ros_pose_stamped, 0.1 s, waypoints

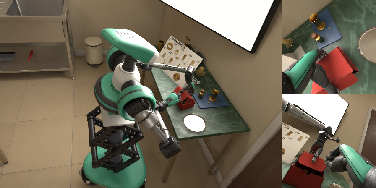R 434 53 903, 77 38 -51, 53 4 84, 0, tips 15 43 124, 24 50 125, 6 50 124, -10 40 63, -21 40 57. L 537 127 844, -43 -8 -90, -89 -16 43, 96, tips 16 20 118, 21 -114 119, 4 -115 120, -13 -112 119, -27 -106 101. Base. Camera -182 -894 1920, 24 69 -68, 96 -25 10
right_pose: {position: {x: 0.4342, y: 0.0527, z: 0.9027}, orientation: {x: 0.532, y: 0.686, z: 0.445, w: 0.219}}
right_gripper: {position: 0.0000}
right_thumb: {thumb_x: 0.0149, thumb_y: 0.0434, thumb_z: 0.1237}
right_index: {index_x: 0.0237, index_y: 0.0498, index_z: 0.1251}
right_middle: {middle_x: 0.0061, middle_y: 0.0504, middle_z: 0.1243}
right_ring: {ring_x: -0.0097, ring_y: 0.0401, ring_z: 0.0633}
right_little: {little_x: -0.0210, little_y: 0.0397, little_z: 0.0575}
left_pose: {position: {x: 0.5367, y: 0.1266, z: 0.8438}, orientation: {x: 0.748, y: -0.625, z: -0.144, w: 0.170}}
left_gripper: {position: 0.0960}
left_thumb: {thumb_x: 0.0159, thumb_y: 0.0199, thumb_z: 0.1177}
left_index: {index_x: 0.0211, index_y: -0.1137, index_z: 0.1187}
left_middle: {middle_x: 0.0041, middle_y: -0.1149, middle_z: 0.1196}
left_ring: {ring_x: -0.0126, ring_y: -0.1124, ring_z: 0.1186}
left_little: {little_x: -0.0275, little_y: -0.1059, little_z: 0.1011}
base: {forward: 0.0000, left: 0.0000, turn_left: 0.000}

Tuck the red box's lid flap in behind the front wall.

right_pose: {position: {x: 0.4356, y: 0.0634, z: 0.9007}, orientation: {x: 0.469, y: 0.738, z: 0.410, w: 0.261}}
right_thumb: {thumb_x: 0.0169, thumb_y: 0.0588, thumb_z: 0.1172}
right_index: {index_x: 0.0216, index_y: 0.0424, index_z: 0.1222}
right_middle: {middle_x: 0.0054, middle_y: 0.0438, middle_z: 0.1211}
right_ring: {ring_x: -0.0097, ring_y: 0.0402, ring_z: 0.0604}
right_little: {little_x: -0.0209, little_y: 0.0399, little_z: 0.0546}
left_pose: {position: {x: 0.5364, y: 0.1269, z: 0.8429}, orientation: {x: 0.746, y: -0.625, z: -0.147, w: 0.178}}
left_thumb: {thumb_x: 0.0166, thumb_y: 0.0197, thumb_z: 0.1177}
left_index: {index_x: 0.0209, index_y: -0.1132, index_z: 0.1188}
left_middle: {middle_x: 0.0041, middle_y: -0.1153, middle_z: 0.1191}
left_ring: {ring_x: -0.0126, ring_y: -0.1108, ring_z: 0.1193}
left_little: {little_x: -0.0283, little_y: -0.1088, little_z: 0.0988}
base: {forward: -0.0002, left: 0.0001, turn_left: -0.001}
